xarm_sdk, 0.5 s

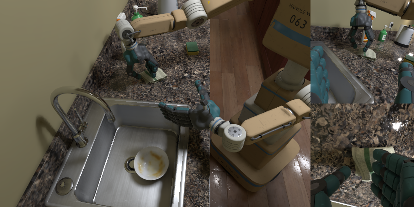R 594 -478 929, -21 5 -98, -95 21 21, 46, tips 0 -39 181, 43 33 184, 14 33 184, -14 33 184, -43 33 184. L 593 -167 991, 0 -99 -11, -97 -3 23, 156, tips 0 97 180, 43 -93 183, 14 -93 183, -14 -93 183, -43 -93 183. Camera 974 258 1650, -32 -56 -77, -81 58 -8
right.set_servo_cartesian([593.9, -478.1, 928.8, 167.6, 0.1, -102.2])
right.set_gripper_position(251)
right.move_thumb(0.0, -39.2, 180.8)
right.move_index(42.7, 32.8, 183.9)
right.move_middle(14.2, 32.8, 183.9)
right.move_ring(-14.2, 32.8, 183.9)
right.move_little(-42.7, 32.8, 183.9)
left.set_servo_cartesian([592.9, -167.3, 990.8, 116.6, -75.3, -25.9])
left.set_gripper_position(850)
left.move_thumb(0.0, 96.6, 180.2)
left.move_index(42.7, -93.4, 183.4)
left.move_middle(14.2, -93.4, 183.4)
left.move_ring(-14.2, -93.4, 183.4)
left.move_little(-42.7, -93.4, 183.4)

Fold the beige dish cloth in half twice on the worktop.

right.set_servo_cartesian([594.8, -478.1, 924.6, 167.7, -0.1, -102.2])
right.set_gripper_position(214)
right.move_thumb(0.0, -34.4, 179.8)
right.move_index(42.7, 31.2, 183.9)
right.move_middle(14.2, 31.2, 183.9)
right.move_ring(-14.2, 31.2, 183.9)
right.move_little(-42.7, 31.2, 183.9)
left.set_servo_cartesian([593.1, -167.3, 990.7, 116.5, -75.3, -25.8])
